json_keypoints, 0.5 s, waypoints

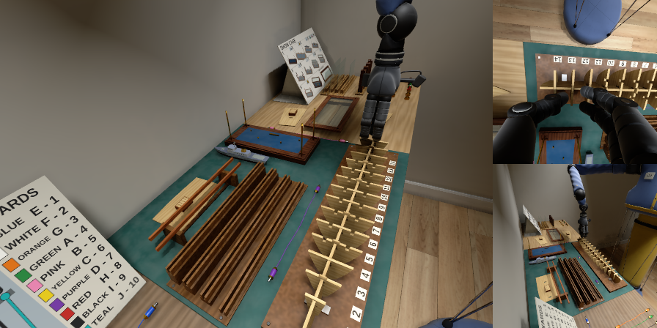R 482 -329 135, 2 11 -99, 20 97 11, 19, tips 0 -23 177, 15 18 178, -15 19 178. Base. Camera 571 337 509, 34 -73 -59, -93 -34 -12
{"arm": {"points": [480.2, -342.9, 254.1, 478.4, -348.4, 132.7, 486.2, -310.5, 137.1], "thumb": [0.0, -22.7, 177.2], "index": [15.2, 18.5, 178.2], "middle": [-15.2, 19.0, 178.4]}, "base": [0.0, 0.0, 0.000]}

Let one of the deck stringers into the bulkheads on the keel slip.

{"arm": {"points": [488.8, -344.9, 270.3, 487.0, -349.2, 149.0, 494.2, -314.2, 153.0], "thumb": [0.0, -20.5, 176.9], "index": [15.2, 18.3, 178.2], "middle": [-15.2, 18.9, 178.5]}}
